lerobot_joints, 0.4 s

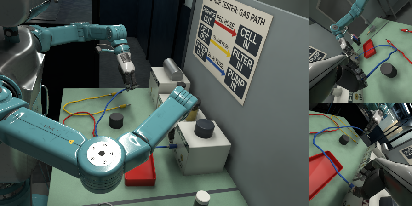R joints 91 39 -71 84 100 -69 -48, 594 -142 114, 16 -1 -99, 8 100 0, 30, tips 15 24 124, 21 69 125, 4 69 125. L joints 92 54 -68 120 90 -64 -11, 484 135 155, 15 -1 -99, -29 95 -5, 8, tips 14 -34 125, 21 -56 126, 4 -57 125. Torso joints 204. Base. Camera 325 -806 656, 25 82 -51, 97 -22 11
{"right_j1.pos": 91.4, "right_j2.pos": 38.9, "right_j3.pos": -70.5, "right_j4.pos": 83.8, "right_j5.pos": 99.6, "right_j6.pos": -68.7, "right_j7.pos": -47.8, "right_grip.pos": 31, "right_thumb_x.pos": 15.3, "right_thumb_y.pos": 24.2, "right_thumb_z.pos": 124.1, "right_index_x.pos": 20.9, "right_index_y.pos": 69.4, "right_index_z.pos": 125.4, "right_middle_x.pos": 3.8, "right_middle_y.pos": 69.1, "right_middle_z.pos": 125.2, "left_j1.pos": 92.2, "left_j2.pos": 54.5, "left_j3.pos": -68.4, "left_j4.pos": 119.6, "left_j5.pos": 90.1, "left_j6.pos": -63.6, "left_j7.pos": -11.3, "left_grip.pos": 8, "left_thumb_x.pos": 14.3, "left_thumb_y.pos": -33.8, "left_thumb_z.pos": 124.6, "left_index_x.pos": 20.9, "left_index_y.pos": -55.7, "left_index_z.pos": 125.9, "left_middle_x.pos": 3.9, "left_middle_y.pos": -57.5, "left_middle_z.pos": 125.0, "t1.pos": 204.3, "forward.pos": 0.0, "left.pos": 0.0, "turn_left.pos": 0.0}

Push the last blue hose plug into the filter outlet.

{"right_j1.pos": 91.4, "right_j2.pos": 38.9, "right_j3.pos": -70.5, "right_j4.pos": 83.8, "right_j5.pos": 99.7, "right_j6.pos": -68.7, "right_j7.pos": -47.9, "right_grip.pos": 31, "right_thumb_x.pos": 15.4, "right_thumb_y.pos": 24.0, "right_thumb_z.pos": 124.1, "right_index_x.pos": 20.9, "right_index_y.pos": 69.2, "right_index_z.pos": 125.4, "right_middle_x.pos": 3.7, "right_middle_y.pos": 69.3, "right_middle_z.pos": 125.3, "left_j1.pos": 93.8, "left_j2.pos": 43.4, "left_j3.pos": -69.5, "left_j4.pos": 112.4, "left_j5.pos": 92.5, "left_j6.pos": -65.0, "left_j7.pos": -16.6, "left_grip.pos": 0, "left_thumb_x.pos": 14.8, "left_thumb_y.pos": -46.8, "left_thumb_z.pos": 120.6, "left_index_x.pos": 20.3, "left_index_y.pos": -46.6, "left_index_z.pos": 122.7, "left_middle_x.pos": 4.2, "left_middle_y.pos": -53.6, "left_middle_z.pos": 123.3, "t1.pos": 204.5, "forward.pos": 0.2, "left.pos": 0.0, "turn_left.pos": 0.0}
